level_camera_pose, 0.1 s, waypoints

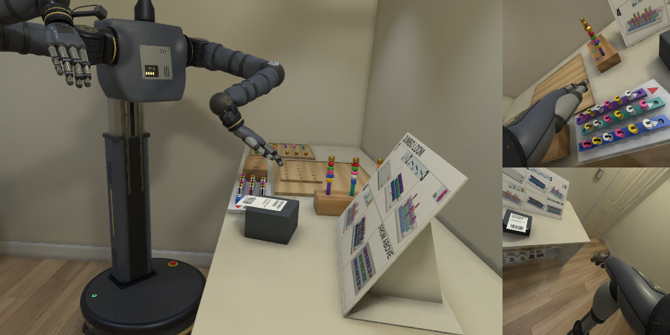R -396 59 881, 0 100 0, 59 0 -81, 96, tips 15 -30 113, 21 123 113, 4 124 114, -13 124 110, -29 118 91. L 17 315 1173, 0 100 0, -99 0 -11, 24, tips 59 -101 77, 24 -135 106, 4 -143 112, -18 -140 102, -43 -114 92. Base. Camera 410, 1 26 97, 100 -4 0
R401515470500600500559500419096t500500500i500500500m500500500r500500500l500500500 L504579543500600500401500489024t500500500i500500500m500500500r500500500l500500500 B500500500

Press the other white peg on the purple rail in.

Rt499499499m500499500l500501499 L504579543500600500401500490000t471548508i493584520m502599468r507600475l518572484
